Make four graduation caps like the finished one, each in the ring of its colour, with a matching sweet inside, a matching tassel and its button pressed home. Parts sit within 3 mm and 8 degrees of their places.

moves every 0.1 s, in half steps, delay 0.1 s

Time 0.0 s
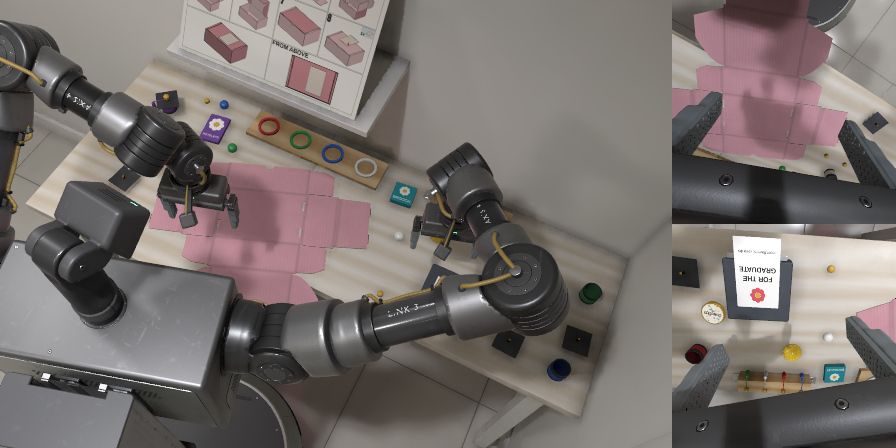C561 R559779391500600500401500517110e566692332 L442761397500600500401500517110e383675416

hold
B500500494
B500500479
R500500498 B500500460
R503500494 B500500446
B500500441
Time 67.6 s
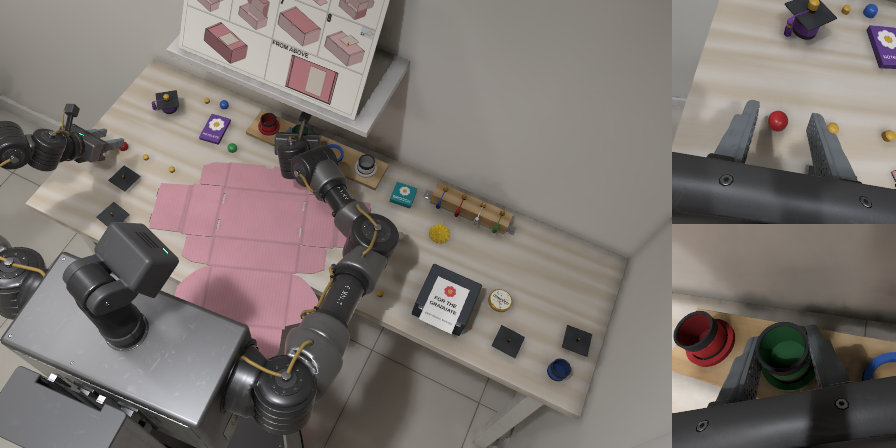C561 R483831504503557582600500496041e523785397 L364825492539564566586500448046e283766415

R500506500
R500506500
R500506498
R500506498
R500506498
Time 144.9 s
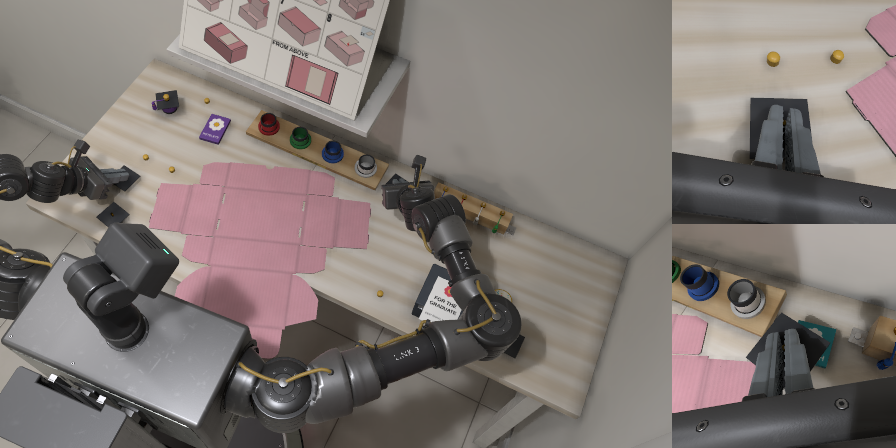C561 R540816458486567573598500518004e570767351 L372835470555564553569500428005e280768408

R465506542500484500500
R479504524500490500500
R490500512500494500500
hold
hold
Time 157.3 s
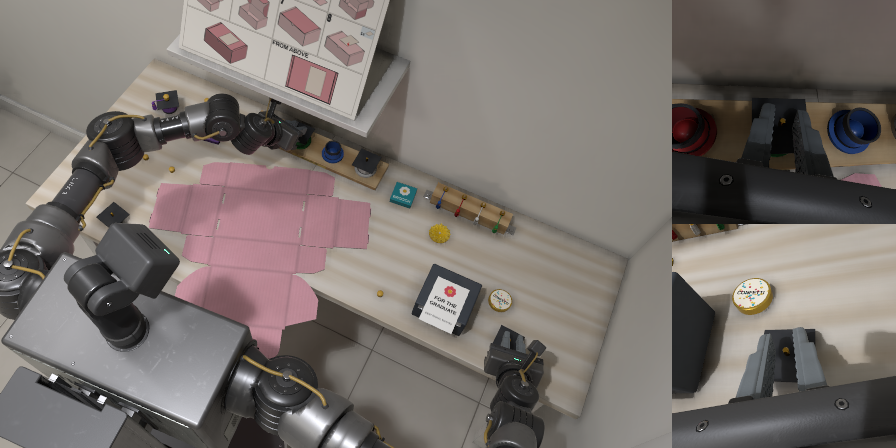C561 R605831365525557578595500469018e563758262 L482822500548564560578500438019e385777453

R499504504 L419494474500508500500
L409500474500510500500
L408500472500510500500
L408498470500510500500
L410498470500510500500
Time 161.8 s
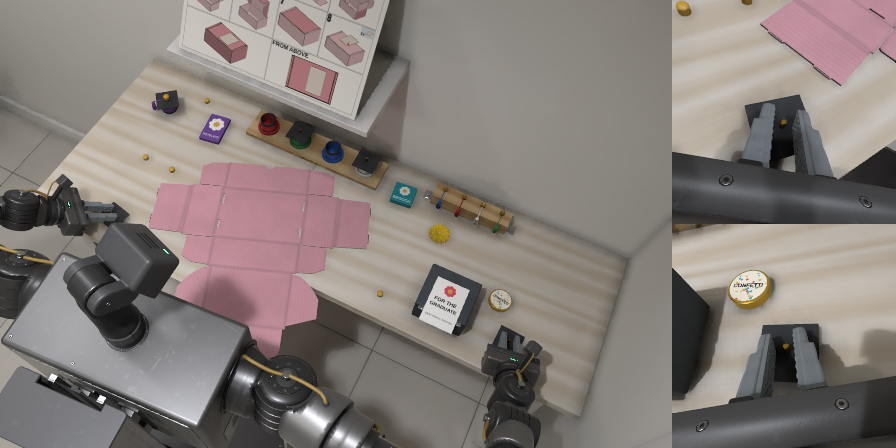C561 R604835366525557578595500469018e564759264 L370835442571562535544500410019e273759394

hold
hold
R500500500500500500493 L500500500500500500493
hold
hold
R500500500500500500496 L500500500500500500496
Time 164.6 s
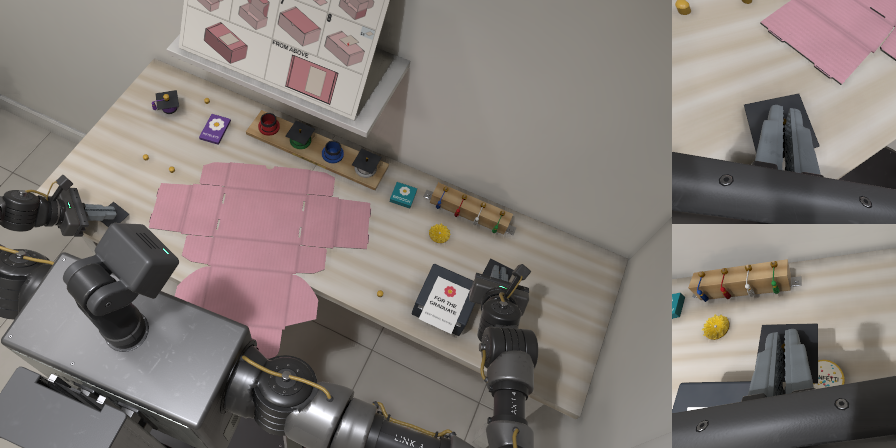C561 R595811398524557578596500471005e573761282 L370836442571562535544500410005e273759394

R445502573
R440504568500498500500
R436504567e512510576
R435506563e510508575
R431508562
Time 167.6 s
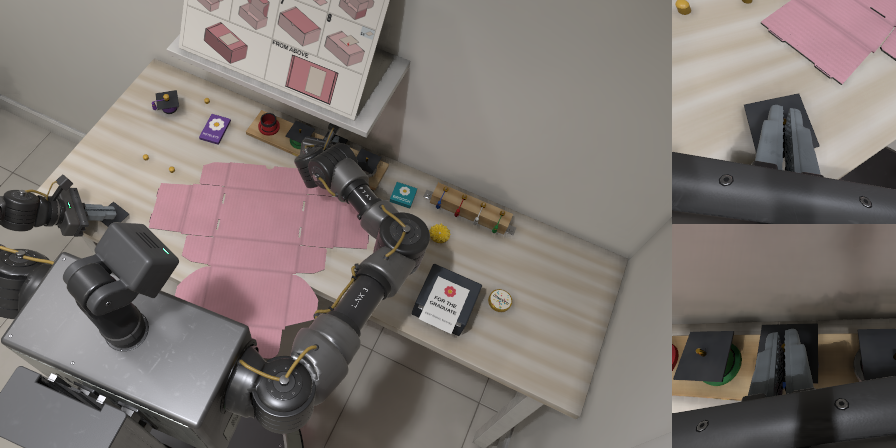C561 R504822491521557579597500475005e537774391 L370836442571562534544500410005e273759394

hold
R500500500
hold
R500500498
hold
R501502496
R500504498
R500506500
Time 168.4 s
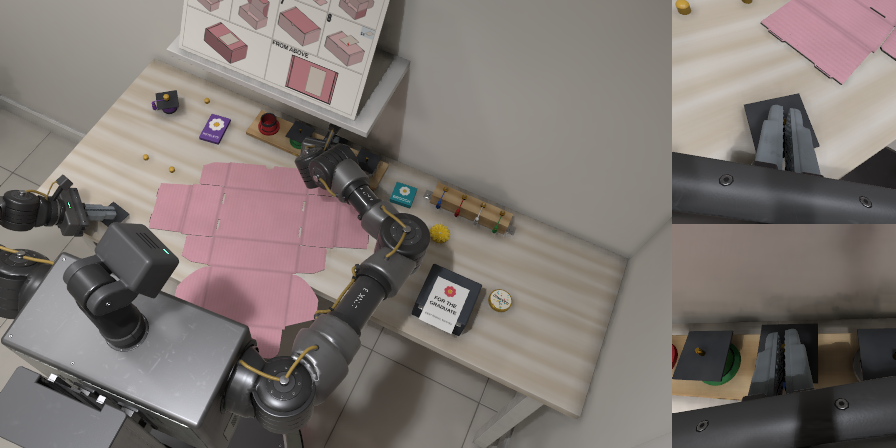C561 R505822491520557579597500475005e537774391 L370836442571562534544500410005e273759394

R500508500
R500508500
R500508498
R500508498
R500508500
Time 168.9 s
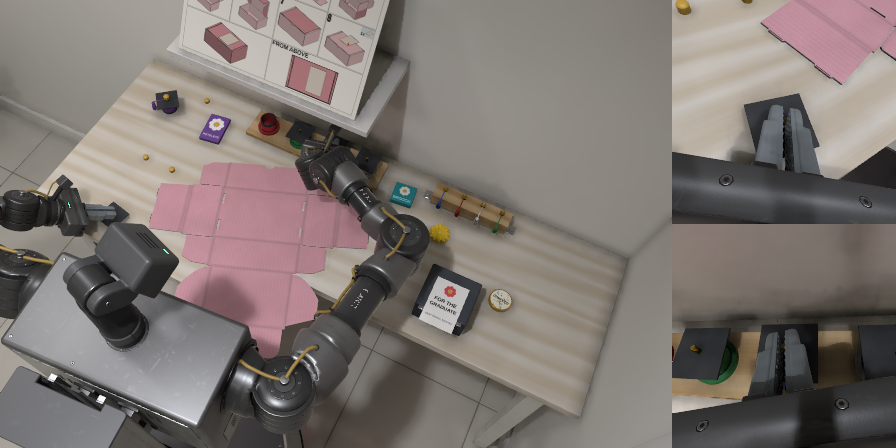C561 R505824491520557579597500475005e537775391 L370836442571562534544500410005e273759394

R500506502
R500500500
hold
hold
hold
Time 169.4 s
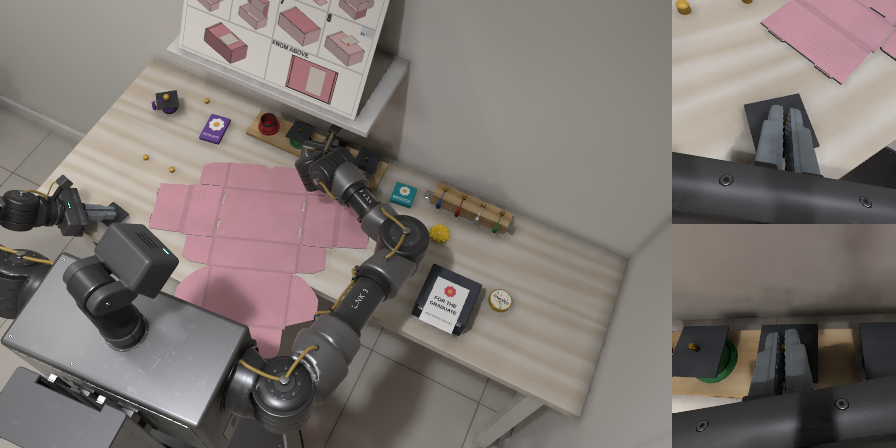C561 R504825491520557579597500475005e537776391 L370836442571562534544500410005e273759394

hold
hold
R500500500500500502514
hold
hold
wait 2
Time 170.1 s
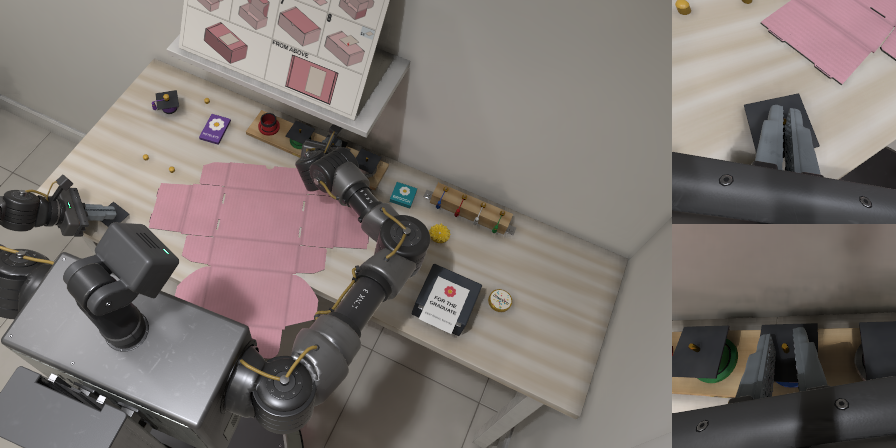C561 R504825491520557579597501475019e537776391 L370836442571562534544500410005e273759394

hold
R500490498 L500490500
R500480492 L500476500
R505472474 L500454498
R513472454 L504440501
R536476438498502500500 L521440516500498500500
R556486429 L542452537500496500500
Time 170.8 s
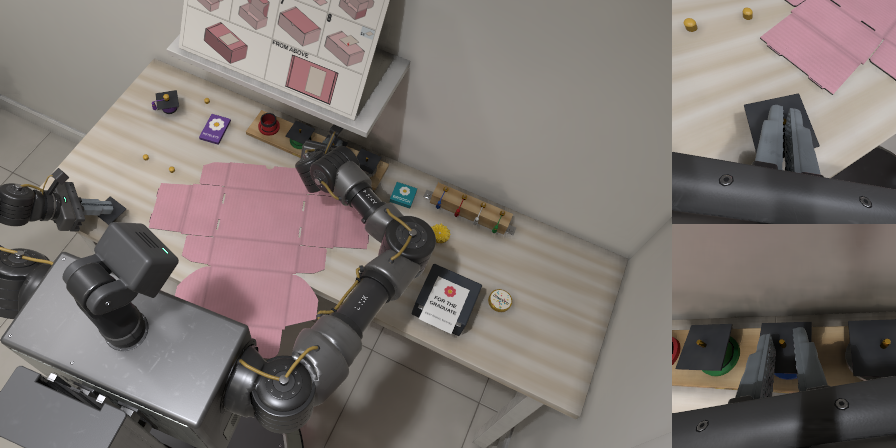C561 R505820486520557579597501475019e541774388 L370828442571562535544500410005e272756391

R568494432498504500500 L560470556500496500500
R570498432498504502500 L569482566500494500500
R572498434496504501500 L573488567500494500500
R578498435496506501505 L573490565500494500500
R583502441 L573492563500494500500
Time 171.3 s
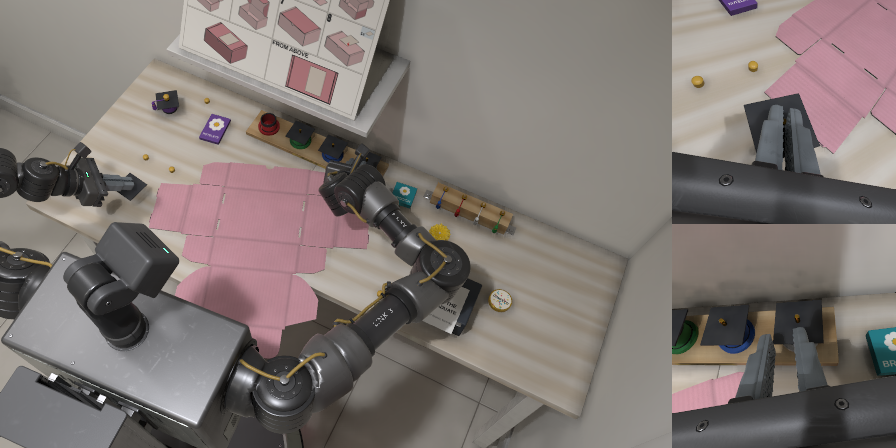C561 R521818468522559578596500473019e556773374 L385820456570562537547500412005e279765407

R588504446498504500503 L573494565500492500500
R589504452498506500500 L573496565e570526583
R590502456498506502500e541490426 L573496565502494500500e573520577
R591504459498506502500 L573496565502494500500
R593504461498506502503 L574494561500494500500
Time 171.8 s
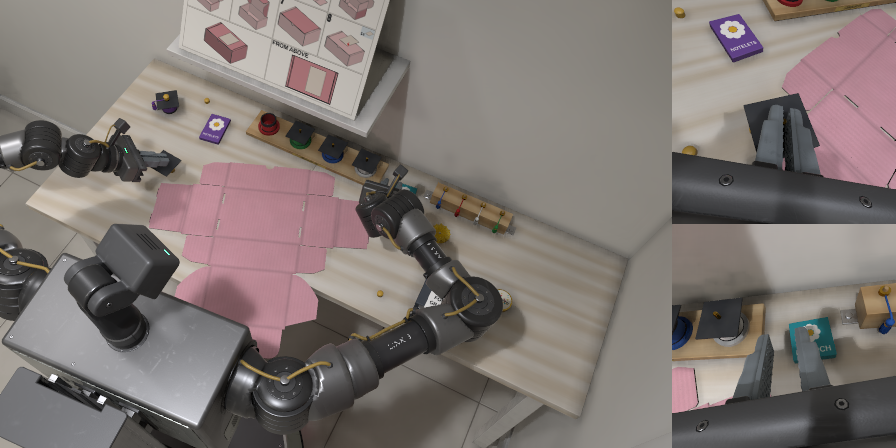C561 R543819455525561575595500468022e568772355 L403819472568562540551500414005e296774429

R591512462496506501500 L574498559500494500500
R588512464498506502500 L575500557502494500500
R590514466498506500500 L577502556500494500500
R594514469498508500500 L579498554500494500500
R593516473498508502500 L580498552500494500500
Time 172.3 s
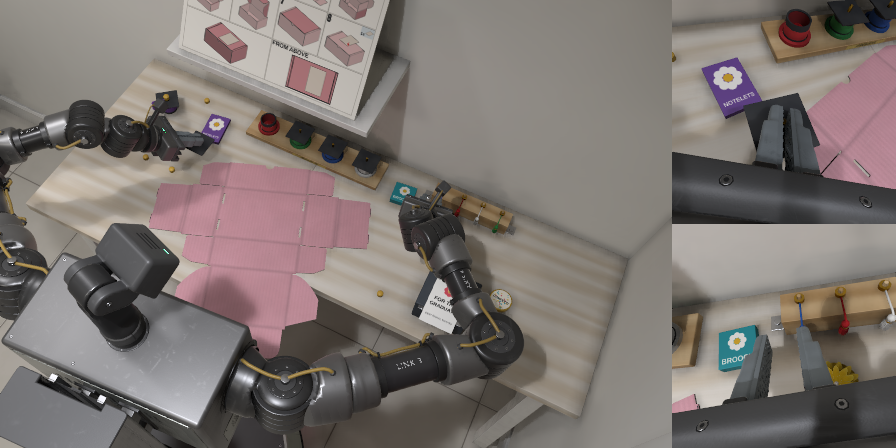C561 R566821445529563573593500463025e575772338 L423818488566561544555500417005e316778444

R592518477498508502503 L578502552
R585516482498506500500e505496473 L577504554502496500500
R574512486498506500500e503494482 L580504552502494500500
R553508490 L580506552
R532506492 L580508552500496500500
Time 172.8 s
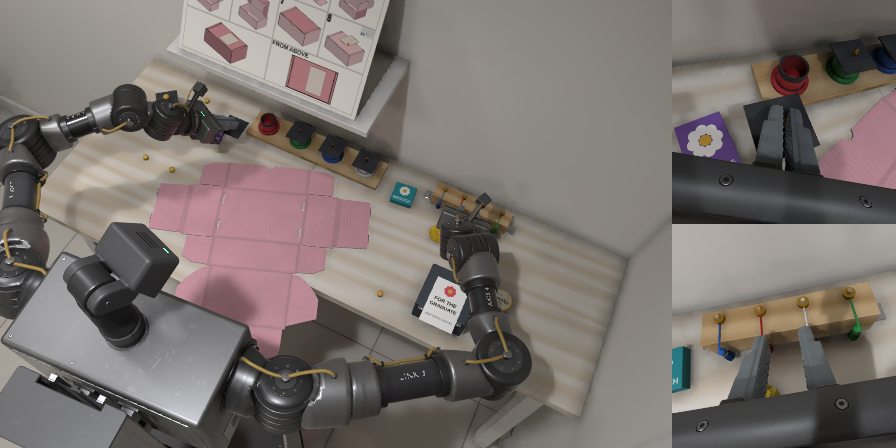C561 R588825440532564569591500458028e576772330 L443819501564562546559500419005e339779452

R515502497500502500500 L572510548
L562512538
L544514523
L528512512
L511508504
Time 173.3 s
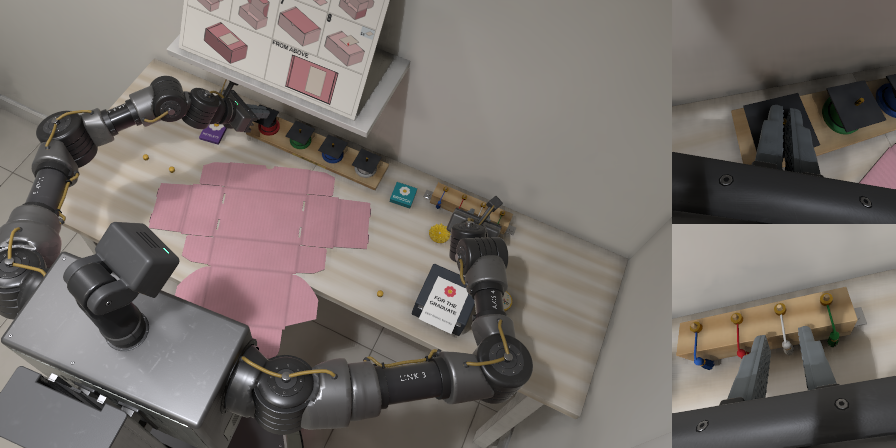C561 R593826439533565569590500456028e576772329 L462822512563562547560500420005e360780455

hold
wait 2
L500500500
hold
L500502502
L498504502
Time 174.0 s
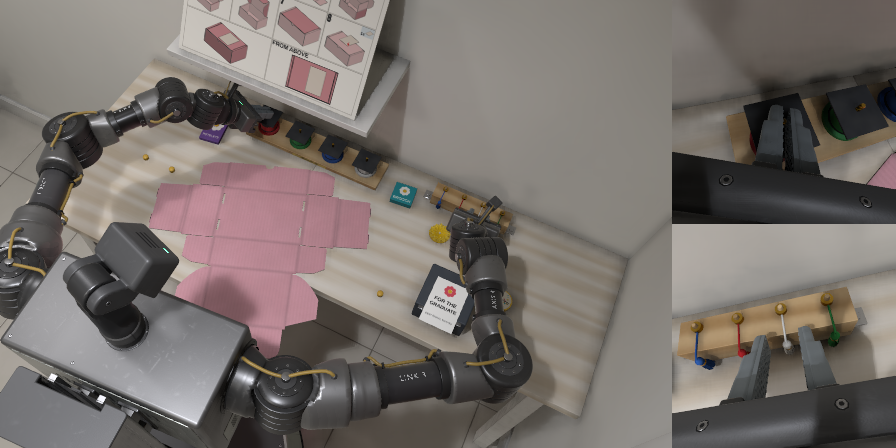C561 R593826439533565569590500456028e576772329 L463822512563562547560500420005e361780455

L498506500
L498506500
L498506500
L498506500
L498506500
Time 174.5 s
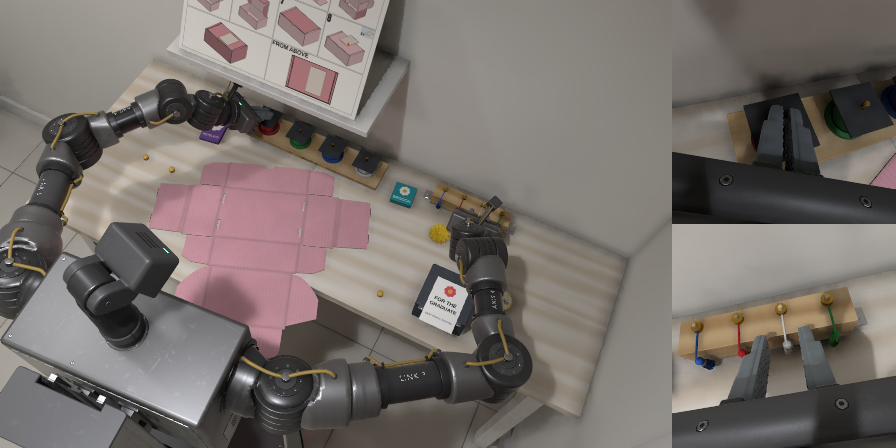C561 R593826439533565569590500456028e576772329 L462824512563562547560500420005e361781455

L498506500
L500506500
L500504498
L500504498
hold
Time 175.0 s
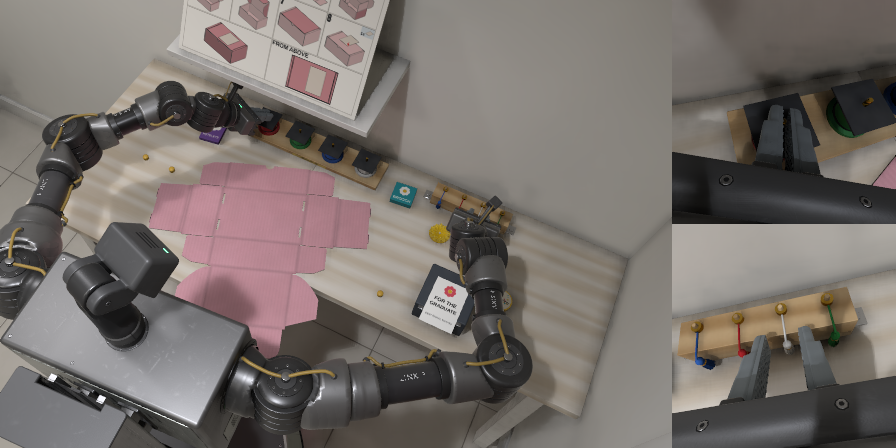C561 R593826439533565569590500456028e576772329 L462825512563562548560500420005e360782455

L500500500
hold
hold
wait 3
L500500500500500500514
hold
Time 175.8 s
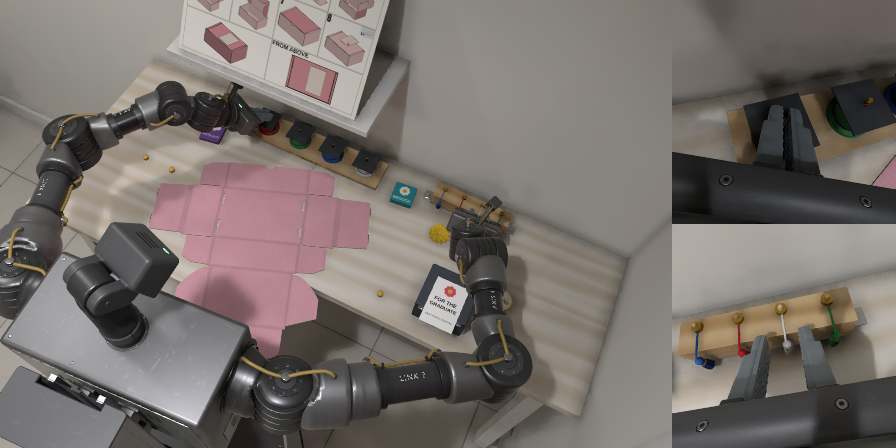C561 R593826439533565569590500456028e576772329 L462825512563562547560500420005e360782455

hold
hold
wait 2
L500490500
L496482497
L480474488500498500500
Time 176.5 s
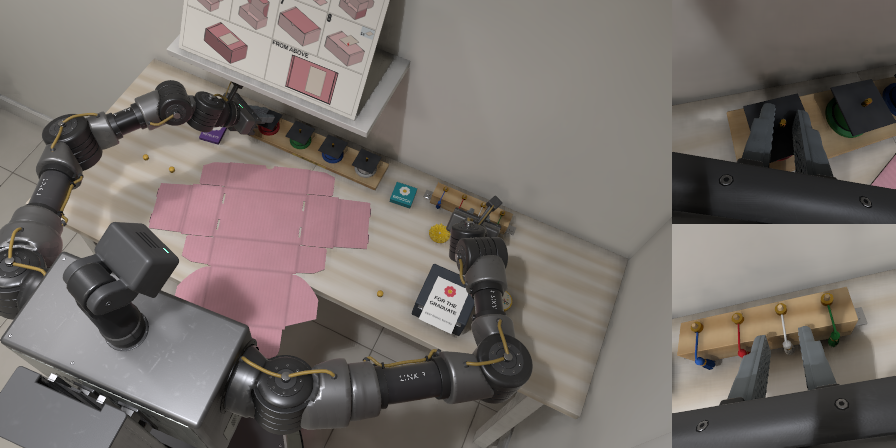C561 R593826439533565569590500456028e576772329 L462824512563562547560500420019e360782455

L458476476
L437484466500494498500
L424498459500492498504
L418504458500490498500
L418502458500490500500
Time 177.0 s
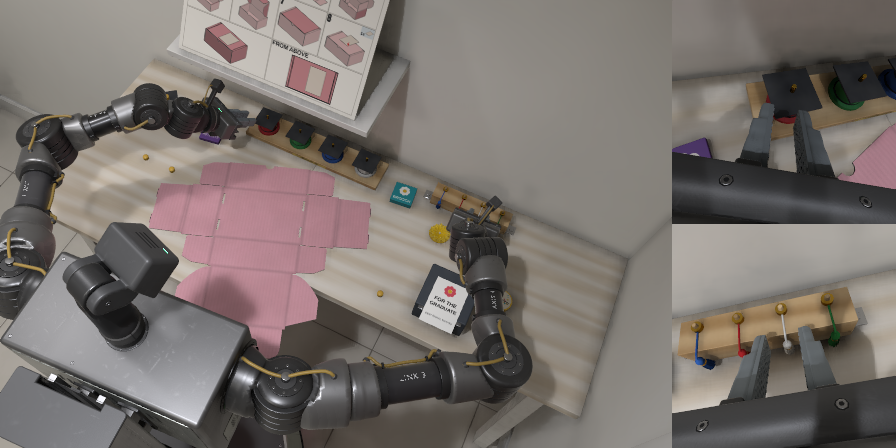C561 R592826439533565569590500456028e576772329 L446821503561561551565500424023e343782453

L419502456500490500500
L417504456500490500500
L417504454500490498500
L417504456500490500500
L417512456500490500505
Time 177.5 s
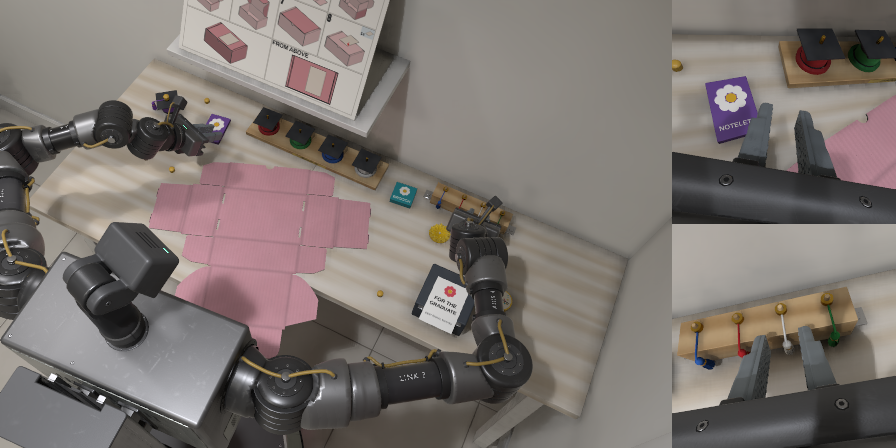C561 R592826439533564569590500456028e576772329 L425821492556560557571500430023e323782446

L418520458500490500504
L425530457500490500500
L429536458500490500500
L437540459500492500500
L446538465500492500500
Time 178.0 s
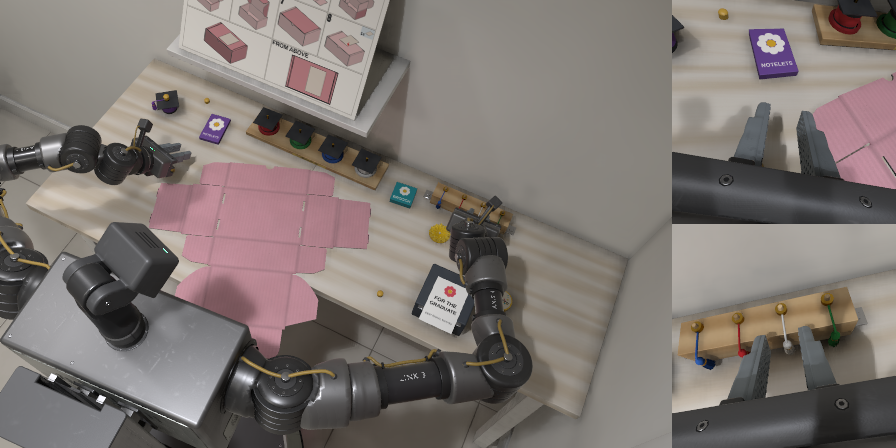C561 R593826439533565569590500456028e576772329 L406829481551560562577500436027e306784435

L462528476
L476518485
L489508494500498500505
hold
hold
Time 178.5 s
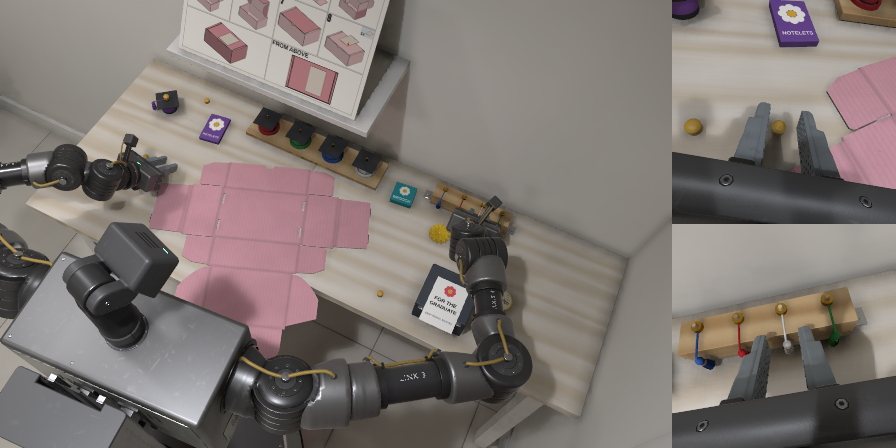C561 R593826439533565569590500456028e576772329 L401833478549560563579500439031e300785430

L500500500500500500497
hold
hold
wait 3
R500502500
R500506500
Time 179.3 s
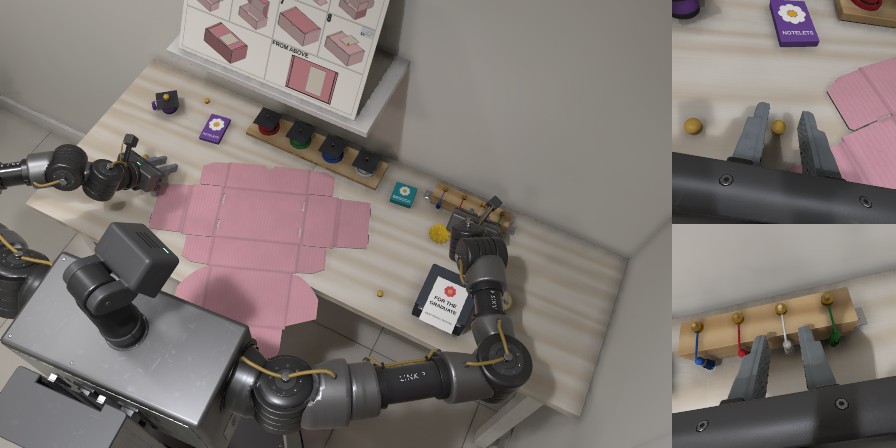C561 R593826439533565569590500456028e576772329 L401833478549560563579500439028e300785430

R502510502
R502510502500502500500
R500510502
R500512500
R500512500500500500503
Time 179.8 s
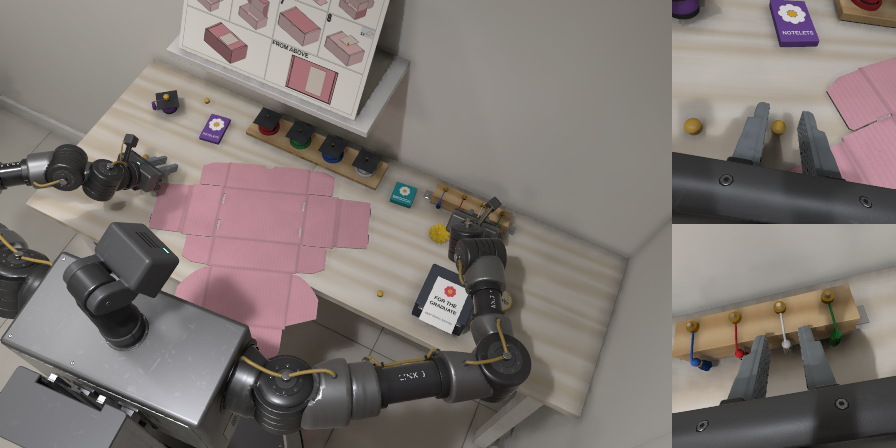C561 R593828440534565568590500455028e576773330 L401833478549560563579500439028e300785430

R502512500
R502512502
R500512500500500500495
R498512500
R500512500
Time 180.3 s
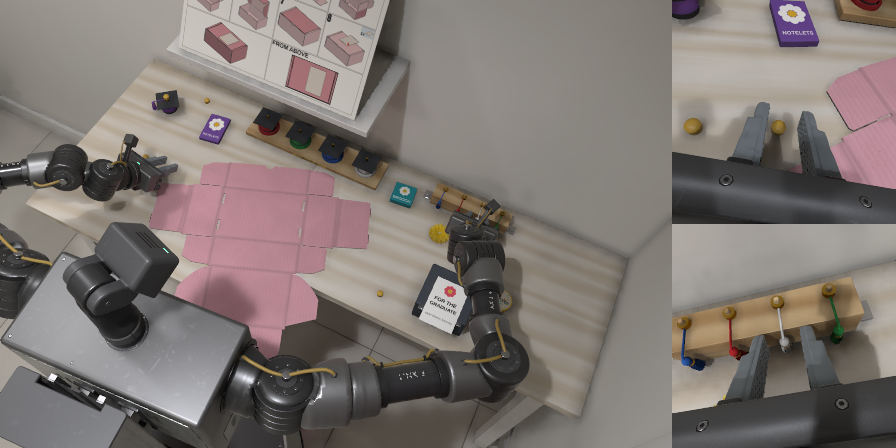C561 R593831440534565568590500455031e576775330 L401833478549560563579500439028e300785430

R500512500
R500512500
R502512500
R502512500
R500512500500500500503
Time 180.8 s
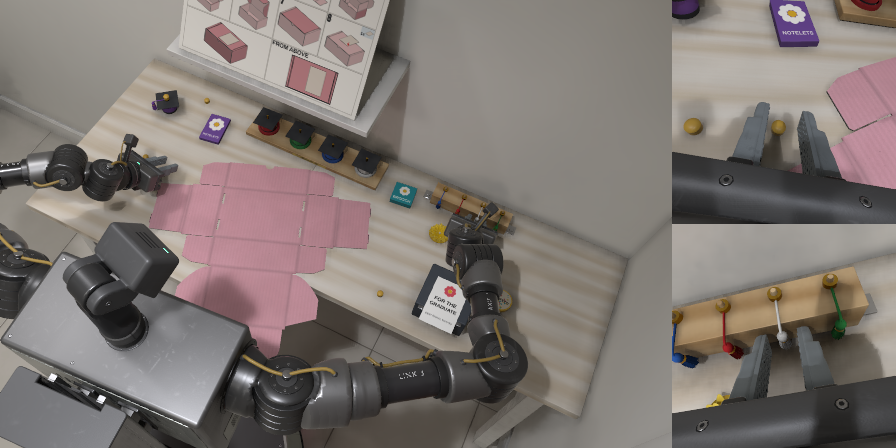C561 R593834440534565568589500455026e576776330 L401833478549560563579500439028e300785430

R498510500
R498506500
R500504500
R500502500500500500496
hold
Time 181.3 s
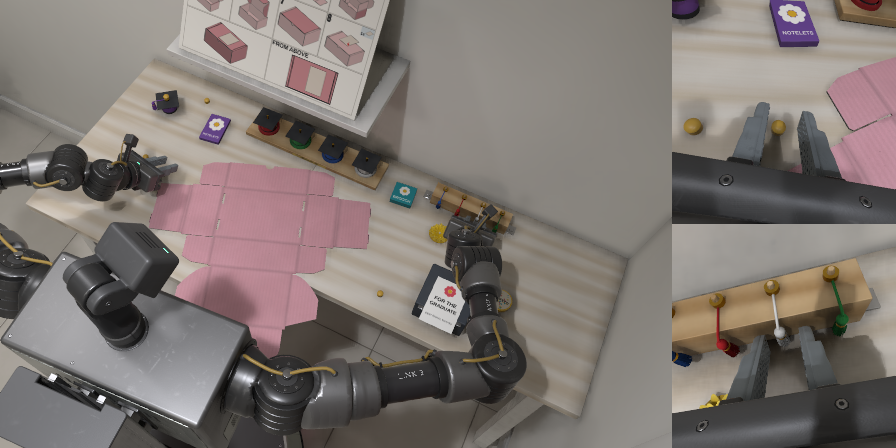C561 R593837440534565568589500455029e575777331 L401833478549560563579500439028e300785430

hold
hold
hold
R500498502
R499498504500500500475
hold
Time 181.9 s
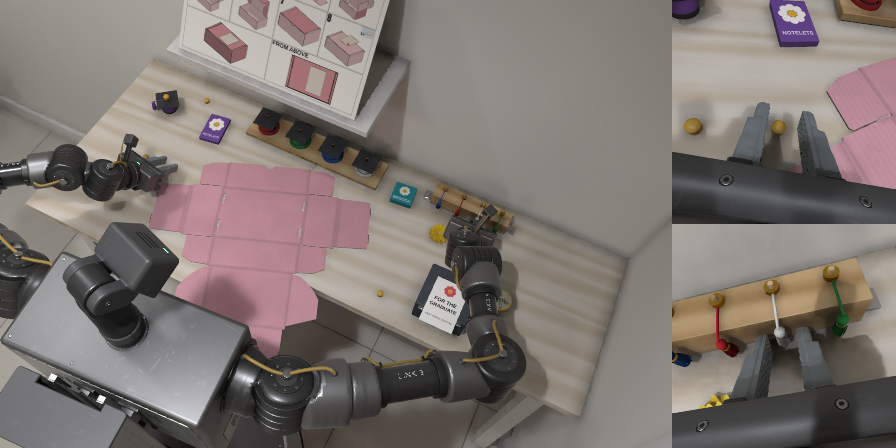C561 R593836440534565568589500455018e575777331 L401833478549560563579500439028e300785430

hold
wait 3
R500496500
R500490500
R500482500
R500474500
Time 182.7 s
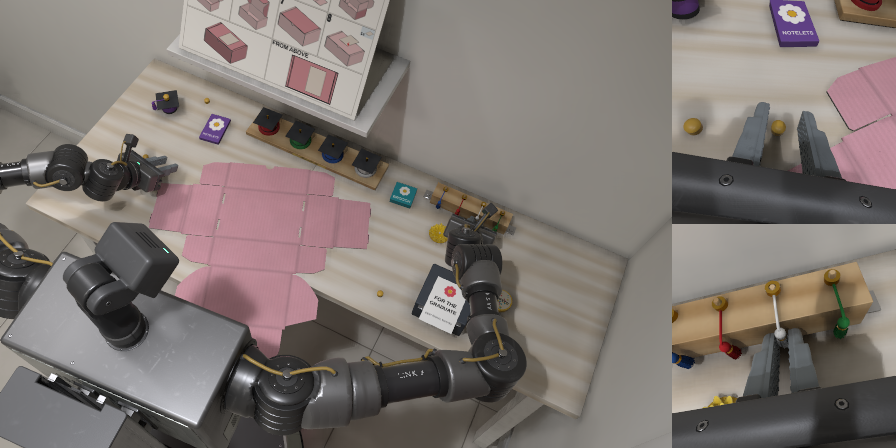C561 R593835440534565568589500455010e575776331 L401833478549560563579500439028e300785430

R500462500
R498454500
R481452504
R462458509
R442470517
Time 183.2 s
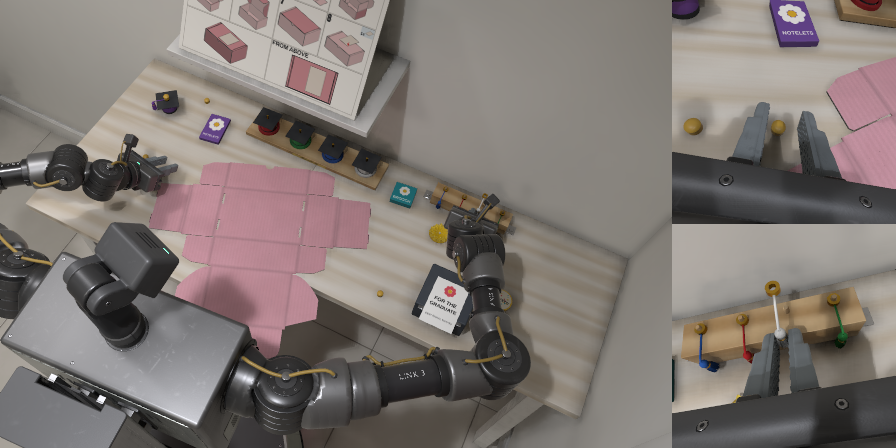C561 R589824441534564568590500455010e576772331 L401833478549560563579500439028e300785430

R431484521
R424494524
R424500526
R424502526e486500550 L500500500
R423502528e486498552
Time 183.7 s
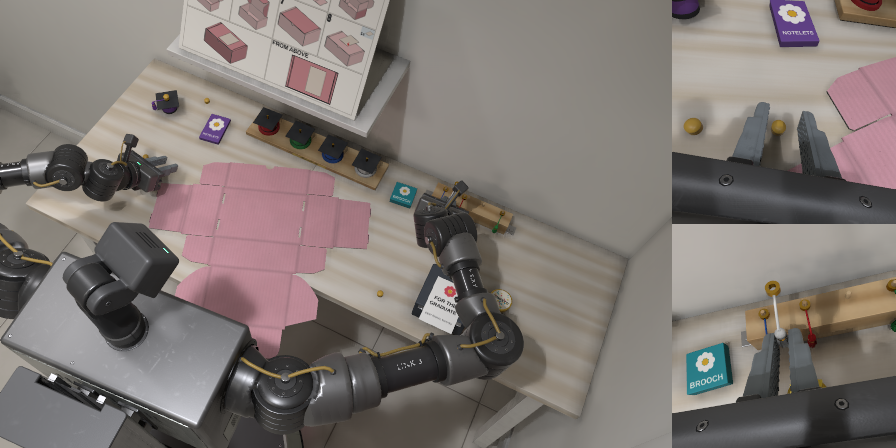C561 R571822447534565568589500455010e573772342 L401833478549560563579500439028e301785430

R423500528500498500500e479500555
R423502528e479502557
R425502528
R425500530
R425500530500498500500
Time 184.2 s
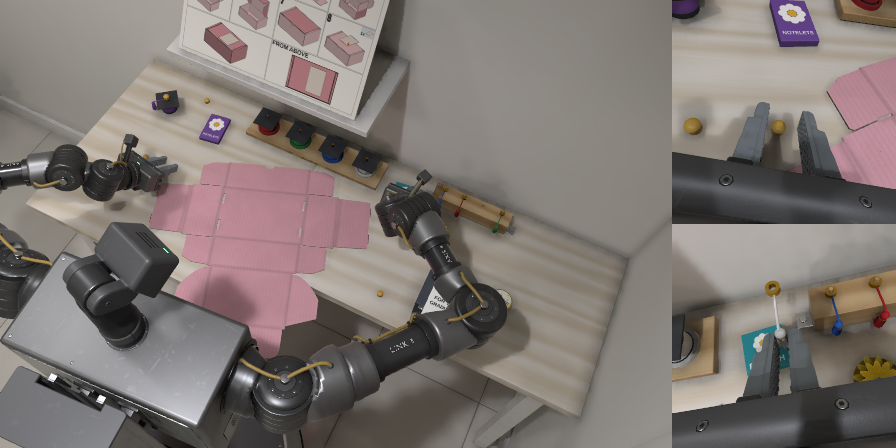C561 R553822454533564569590500456010e569772354 L401833478549560563579500439028e300785430

R423502530
R425502530
R425504530
R431508532
R437510531
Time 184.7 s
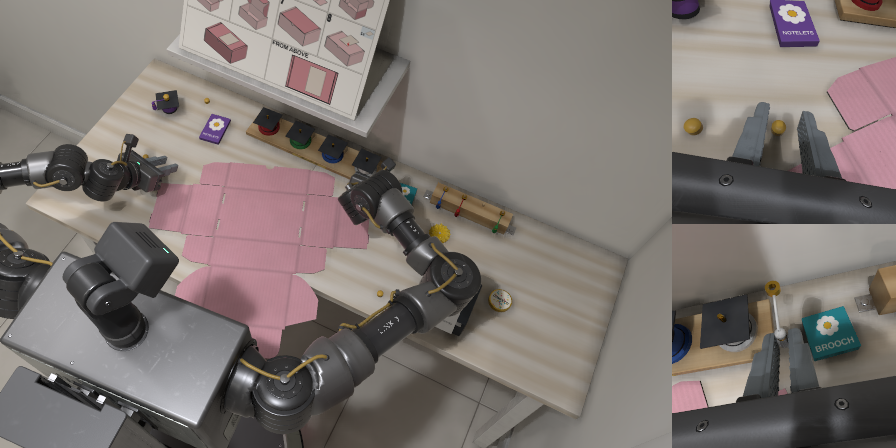C561 R534823462533564569590500457010e559774370 L401833478549560563579500439028e301785430

R448516527
R459520525
R470520521
R478518518
R485512513
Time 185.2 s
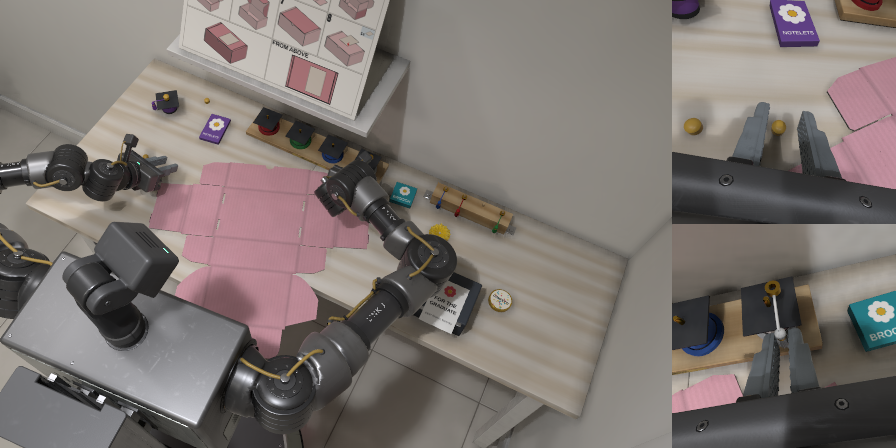C561 R522828469533565569590500457010e548777381 L401833478549560563579500439028e301785430

R492506509
hold
hold
R500500500
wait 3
R500502500
R500504500
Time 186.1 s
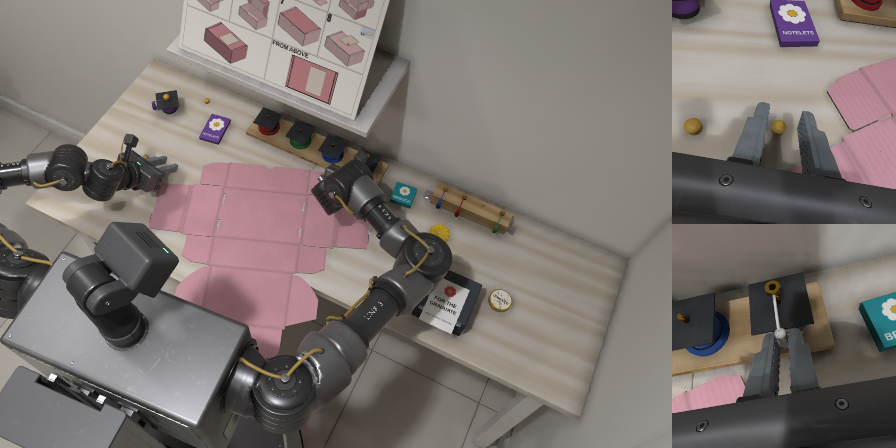C561 R521829470533564569590500457010e547778382 L400833478549560563579500439028e300785430

R502506500
R502504500
R502504498
R500504500
hold
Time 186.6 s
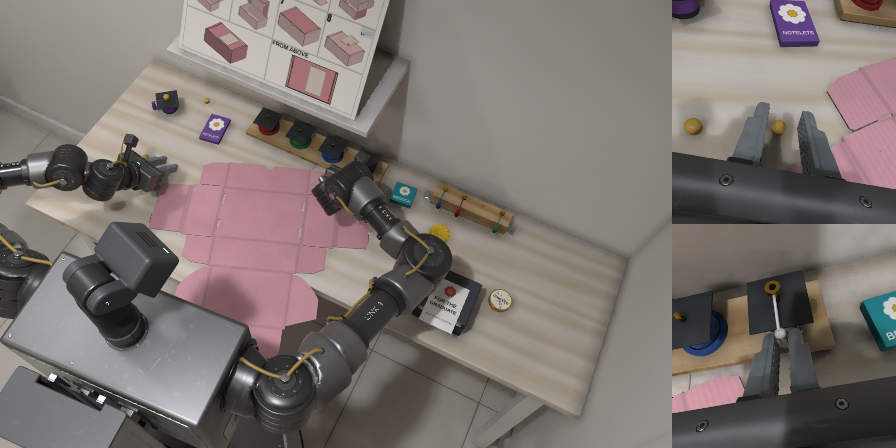C561 R521830470533564569590500457010e547778382 L400833478549560563579500439028e300785430

R500502502
R500502500
hold
R500502500
R500504500
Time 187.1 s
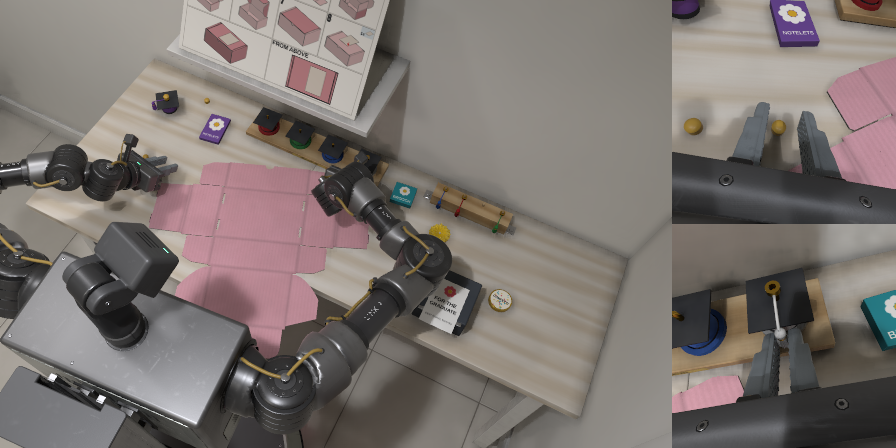C561 R521831470533564569590500457010e547778382 L400833478549560563579500439028e300785430

hold
R500504500
R502504500
R500506500
hold
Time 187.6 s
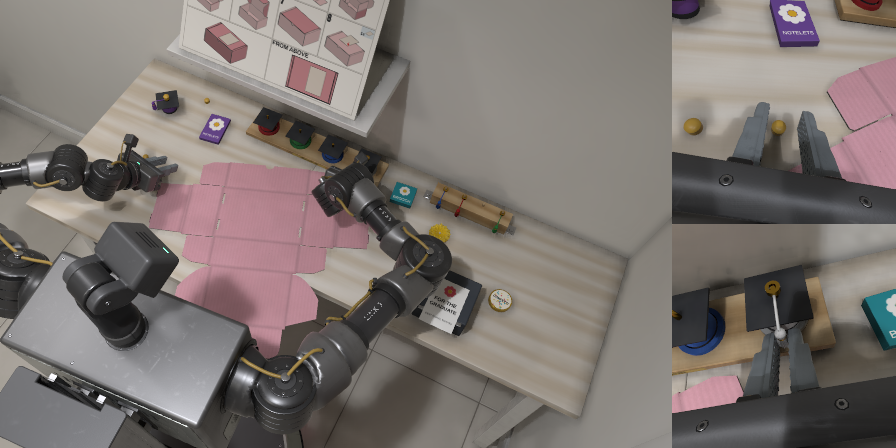C561 R521832471533564569590500457010e547779382 L401833478549560563579500439028e300785430

R500504500
R500504500
R500504500
hold
R498502500
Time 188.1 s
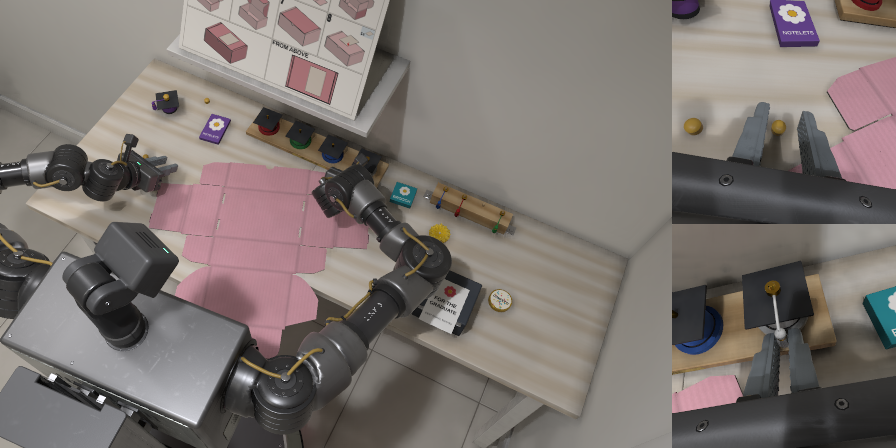C561 R521833471533564569590500457010e547780382 L401833478549560563579500439028e300785430

R498504498
hold
hold
hold
R502500500500500498514
hold
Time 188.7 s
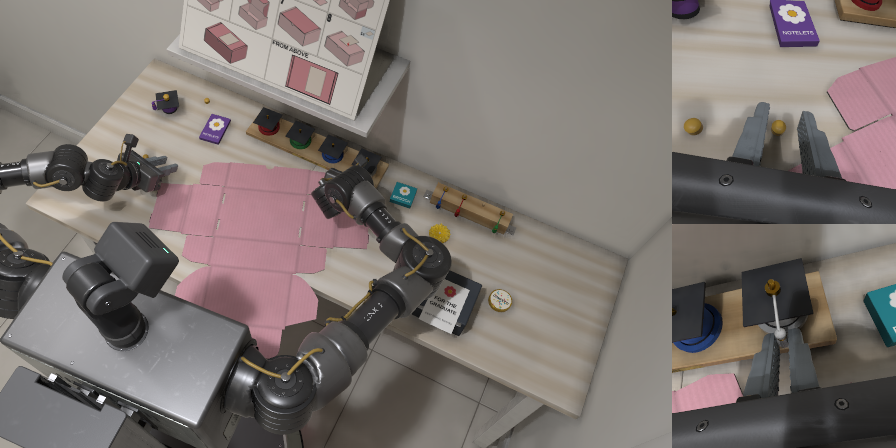C561 R521833470533564569590500457010e547780381 L400833478549560563579500439028e300785430

R500500500500500500500
hold
hold
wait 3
R497496493
R494490487
